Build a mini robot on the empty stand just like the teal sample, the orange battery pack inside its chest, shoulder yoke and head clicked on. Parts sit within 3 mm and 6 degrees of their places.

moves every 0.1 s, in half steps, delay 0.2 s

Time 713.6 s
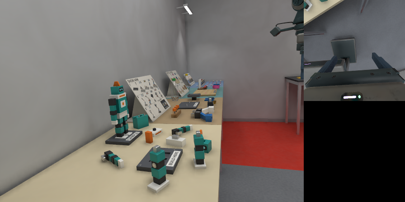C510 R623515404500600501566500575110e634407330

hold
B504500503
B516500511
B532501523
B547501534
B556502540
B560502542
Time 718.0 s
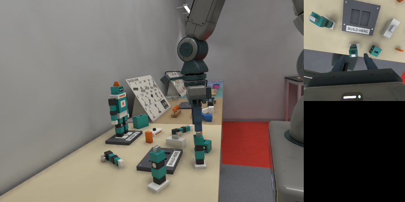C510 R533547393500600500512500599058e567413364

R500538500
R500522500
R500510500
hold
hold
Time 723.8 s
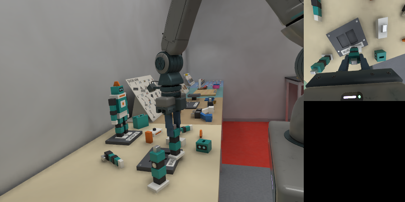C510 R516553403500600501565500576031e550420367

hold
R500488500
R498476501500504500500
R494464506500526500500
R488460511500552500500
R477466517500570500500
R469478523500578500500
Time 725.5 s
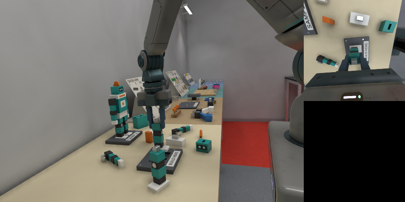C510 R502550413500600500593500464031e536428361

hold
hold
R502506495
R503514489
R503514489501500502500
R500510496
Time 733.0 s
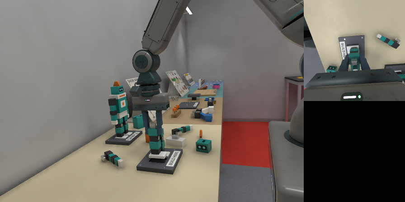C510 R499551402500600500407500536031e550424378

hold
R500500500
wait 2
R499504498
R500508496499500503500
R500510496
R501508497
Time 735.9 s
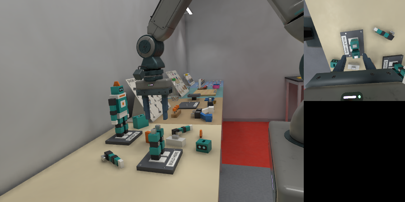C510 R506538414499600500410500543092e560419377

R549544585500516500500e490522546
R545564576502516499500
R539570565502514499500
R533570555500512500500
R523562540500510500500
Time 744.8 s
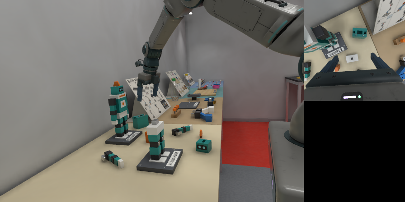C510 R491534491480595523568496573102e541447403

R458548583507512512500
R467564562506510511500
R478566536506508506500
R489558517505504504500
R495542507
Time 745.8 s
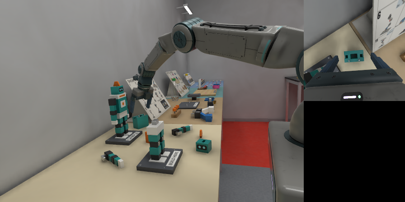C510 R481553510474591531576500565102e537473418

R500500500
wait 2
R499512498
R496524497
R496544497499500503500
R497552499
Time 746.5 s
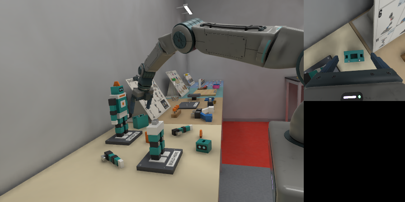C510 R480556509473591531576500565102e536474418

R502552499
R497538499
R500522500
hold
R500502500
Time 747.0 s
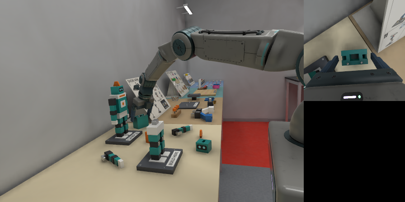C510 R480566509472591531576501565102e536479420

R499500498500502500463
hold
hold
hold
hold
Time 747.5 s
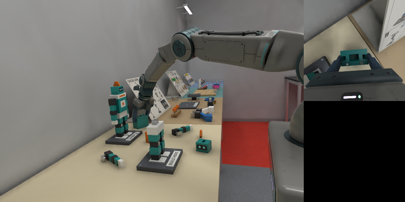C510 R480566509473591531576501565076e536479419

hold
R500484500
R503468496500502500500
R512448476496512500500
R526440450488526502500
R538442426479550502500
R545450410473568501500
R548460402471578497500e470432421
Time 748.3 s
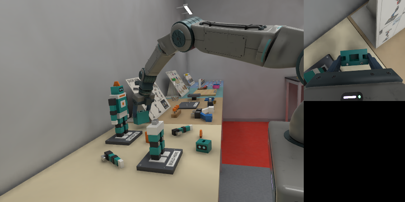C510 R483556503475592529584505555076e535464412

R549462400471582497500e471442420
R549464400475584495500e473450419
R546462399478584493500e478456419
R540460395482584491500
R533460395485584490500
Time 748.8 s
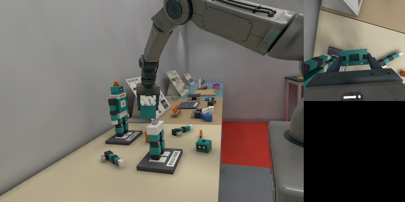C510 R495546478493598518599509487076e529449392

R527462393488584486500
R520462392490584485500
R513460391492586481500
R507460390496586480500
R500460389501584477500e473504415
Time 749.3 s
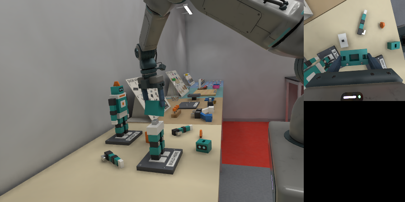C510 R503536452511599505565496424076e524442371

R496460389503582476500e474510416
R492462391506582472500
R491464394507578471500
R491470401509566475500
R491480410508552480500
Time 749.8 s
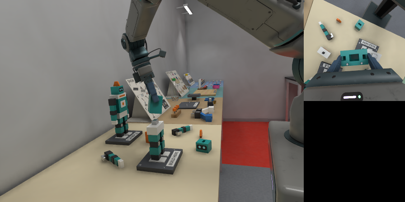C510 R502526424530595492496493400076e519444350

R492500434504532486500
R494516458501514493500
R497520481501504497500
R499512494
R500506500500500500500
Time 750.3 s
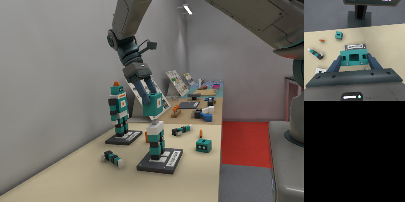C510 R500525407538591485465500407076e518446341

R500504500
hold
R500500500
hold
hold
R503504501
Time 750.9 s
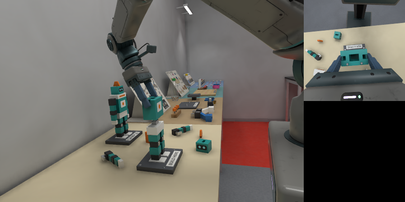C510 R500527406538591485464500407076e517447341

R503508501502500499500
R503510501
R502508499
R502510499
R500510500
R500514500
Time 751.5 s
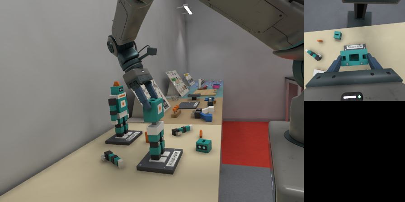C510 R501529406538591486464501407076e517448340

R501518502
R501516502
R500508500
R500502500
hold
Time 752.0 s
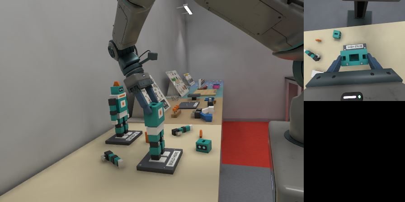C510 R501533407538591486464501407076e516449341

hold
R500500500500500500518
hold
hold
hold
R500494500
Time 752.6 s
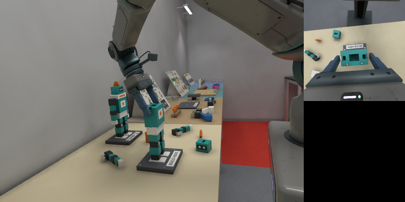C510 R501533407538591486464501407094e516449340

R500480500
R500464500
R500452500
R490456512502502504500
R473472530504504507500
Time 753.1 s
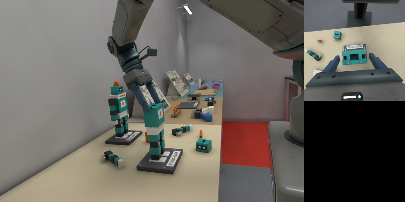C510 R501527407538591486464501407094e518447340

R455502551507508510500
R441534563509512513500e470542545
R442554571512514519460e469548548
R452564577513516520460
R470566581511516521465
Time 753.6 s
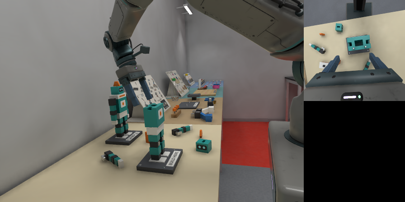C510 R490529419528595490457503410079e513452349

R488568585511516521500
R509566586511516521500
R522564581511516521500
R529560573510514519500
R528558562509512518500
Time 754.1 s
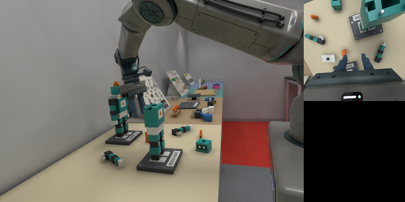C510 R488546440510599496444502417044e511460363

R520552546507508514500
R512548527504506507500e495522521
R505536513502502504500e492522511
R502522504
R501508502
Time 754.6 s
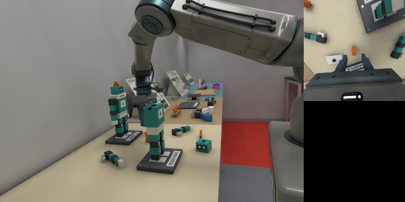C510 R492558450500600500439500421044e510465371

R500506500
hold
hold
hold
R501512497500502500500
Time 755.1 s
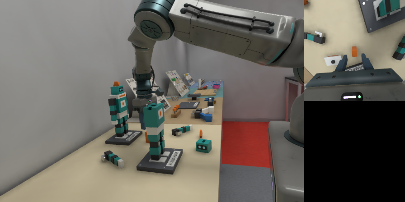C510 R492560450500600500439500421044e510465371

R503526496
R503534496
R502532499500502500500
R500522500
R500512500
hold
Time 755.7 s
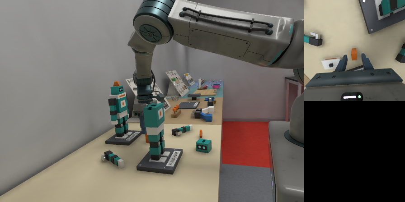C510 R493566449500600500437500422044e509469372

hold
R500500500500500500460
R500500500500500500460
R500500500500500500460
R500500500500500500483
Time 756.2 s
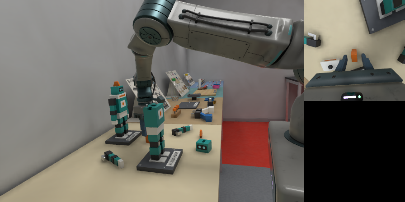C510 R493567449500600500437500422017e509469372

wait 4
R500484500
R502466499500498500500
R501436497500482500500
R502416495500462500500
R502396490500440500500e528434481
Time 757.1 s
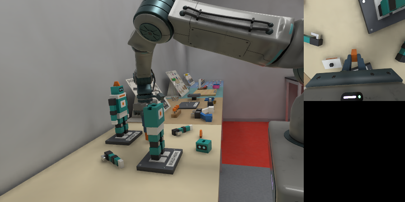C510 R493561449500600500441500419017e510465371

R504392482497426499500e534430478
R506390472497418499500
R509392466500416500500
R511398451500416500500
R511404440500416500500
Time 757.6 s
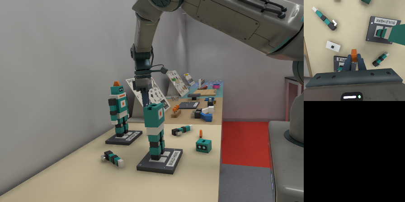C510 R494531443500600500508500400017e520446365

R513414430498416501500
R517422421498414501500
R518438409497416499500e578432447
R518452402499418498500e581440448
R518476405499426498500
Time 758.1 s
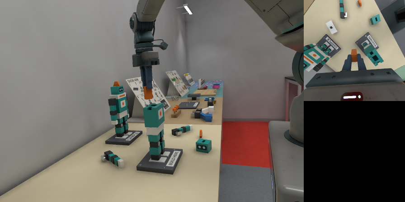C510 R497512426499600500568500427017e539425353

R516496415500440500500
R511518440498462501500
R505528463498482501500
R501526486499494498500
R500516496
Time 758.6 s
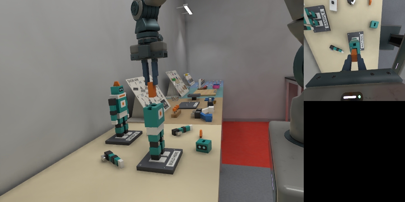C510 R501513407499600499593500464017e553417346

hold
R500504500
hold
hold
hold
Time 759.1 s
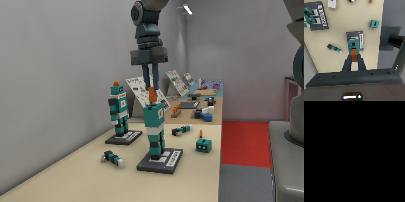C510 R501515407500600500594500465017e551417346

R500504500
R499508498501502502500
R499510498
R499508498
R498510501
R498510501
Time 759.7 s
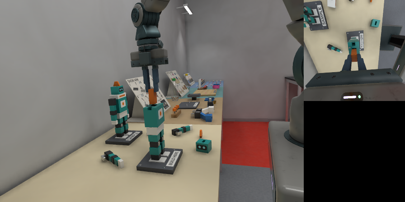C510 R501516406499600500593501464017e551418346

hold
R502502499
hold
R500500500
R500502500
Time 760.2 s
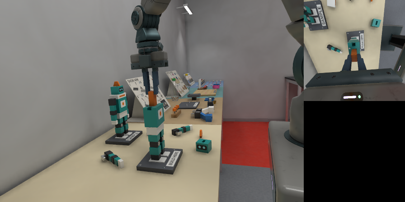C510 R501518406499600500593501464017e550418346

R500512500
R500520500
R500526500
R500528500
R500528500
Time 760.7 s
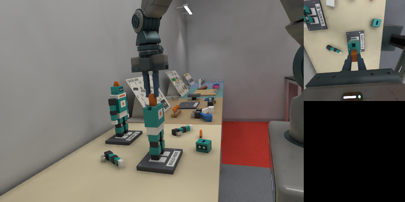C510 R500521406500600500593500464017e548419346

R500526500
R500518500
R500510500
R500504500
hold
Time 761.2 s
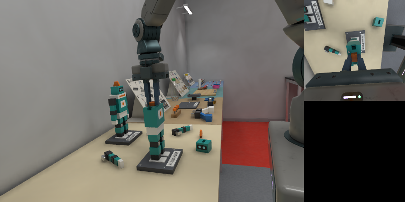C510 R500527406499600500593500464017e545421347

hold
R500500500500500500519
hold
hold
hold
R500492500
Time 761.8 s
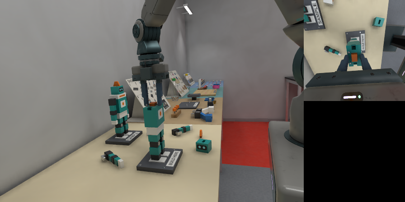C510 R500527406500600500593500464036e545421347

R501478502
R505468518500488496500
R512464544503468489500
R516474569506446481506
R521488582507432474500e463524529
R522504585505424470500e454532533
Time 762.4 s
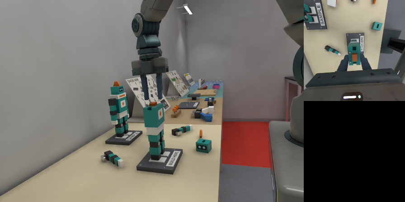C510 R502521412504600502597496478036e545421350

R521514582501422468500
R521522579497424465500
R522530576494424463500
R520538573489426463500
R519542571487428462500
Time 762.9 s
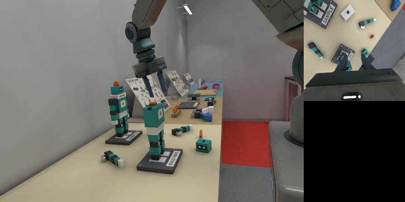C510 R507523433527595513586470541042e534430360

R518546568483428459500
R516550564482430457500
R516554560478432455500
R516558555474436455500
R514560549470438452500
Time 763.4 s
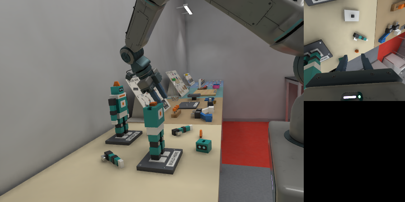C510 R512535450548584524530458586042e524443372

R514564544468440451500
R511566537468444451500e463580529
R509568529467450454500
R505564518473462462500
R503556510484478479500
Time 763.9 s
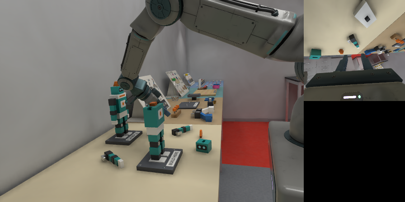C510 R515553462567566534463489592042e515463382

R503542505495490491500
R501524502
R498510501500500500500
R497504499
R500504500
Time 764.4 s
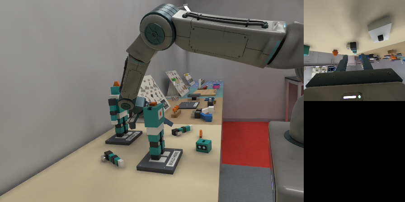C510 R516563464570562537453500588042e512471384

hold
hold
hold
R502510499
R506524499
R512540501500498500500
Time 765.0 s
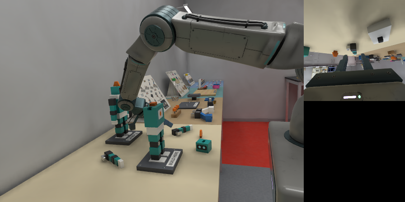C510 R516564464570562537454500589042e512472384

R515548503
R517544507
R515530508
R510516506
hold
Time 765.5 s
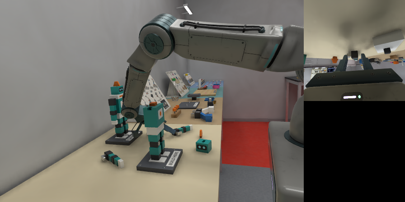C510 R519573464569562537453500588042e511477386

R501502502
R501500502500500500471
hold
hold
hold
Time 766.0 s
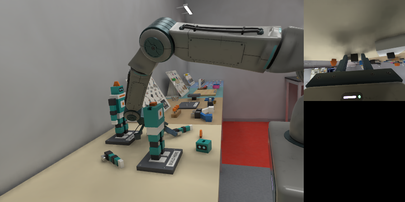C510 R520575465569562537453500588023e511478387

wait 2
R500484500
R498466496
R488444481490494498500
R473432462478488493500
R459426445462480488500
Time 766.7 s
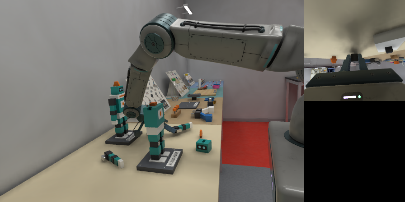C510 R519569464569562537452502588023e512473385

R450428431447472485500
R446432424440466484500
R446434422436464486500
R445436421436464486500
R443436422435464489500
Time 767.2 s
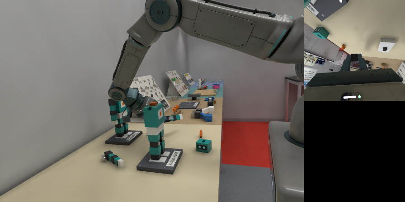C510 R506549445568569524433546558023e518458382

R443436422437462492500
R443436422438460494500
R443436422437460497500
R442436420438460499500e505488493
R443436422439460500500e503492492
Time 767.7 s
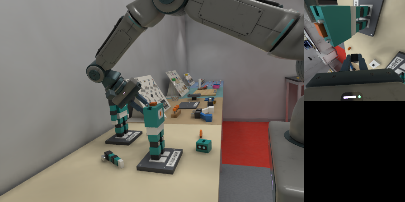C510 R492534426567573511426567506023e522451382

R445436421440458502500
R445436421439458505500
R451434420441458508500
R460434415442456510500
R479438414443456512500
